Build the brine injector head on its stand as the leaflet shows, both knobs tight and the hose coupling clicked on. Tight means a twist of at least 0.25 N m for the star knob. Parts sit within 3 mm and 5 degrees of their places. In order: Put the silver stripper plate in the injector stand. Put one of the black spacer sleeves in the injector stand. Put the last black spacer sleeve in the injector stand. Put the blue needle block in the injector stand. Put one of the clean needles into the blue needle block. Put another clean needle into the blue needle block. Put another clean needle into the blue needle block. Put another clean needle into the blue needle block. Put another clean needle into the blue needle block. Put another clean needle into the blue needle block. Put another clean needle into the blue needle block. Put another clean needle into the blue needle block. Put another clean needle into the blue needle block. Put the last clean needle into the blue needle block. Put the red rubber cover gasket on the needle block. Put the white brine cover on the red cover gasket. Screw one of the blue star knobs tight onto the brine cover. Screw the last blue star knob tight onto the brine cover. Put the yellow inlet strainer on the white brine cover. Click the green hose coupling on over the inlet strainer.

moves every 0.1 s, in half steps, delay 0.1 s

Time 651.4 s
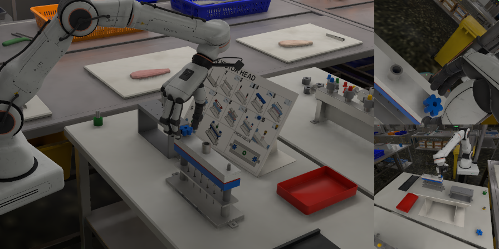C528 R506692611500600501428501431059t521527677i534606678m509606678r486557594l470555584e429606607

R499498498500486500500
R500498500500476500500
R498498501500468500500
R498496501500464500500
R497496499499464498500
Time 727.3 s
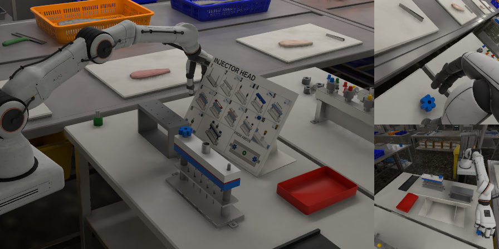C528 R520721752499600498562502578066t521523677i534610678m509610678r486557594l470555585e432642650

R506502500
hold
hold
hold
hold
R501498497
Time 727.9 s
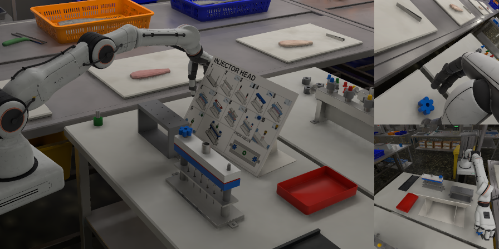C528 R521722753500600499563501578066t521523677i534610678m509610678r486557594l470555585e434647650

hold
R500498496
hold
hold
R499498498
R500500500
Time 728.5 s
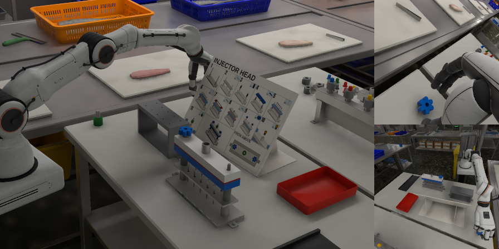C528 R522722753500600499563501578066t521523677i534610678m509610678r486557594l470555585e434647650

R500502500
R503508501t500501500i500499500m500499500
R503512503500498500500
R504518505t500502500
R506520504500498500500t501506500i500497500m500498500r500500497l500500498
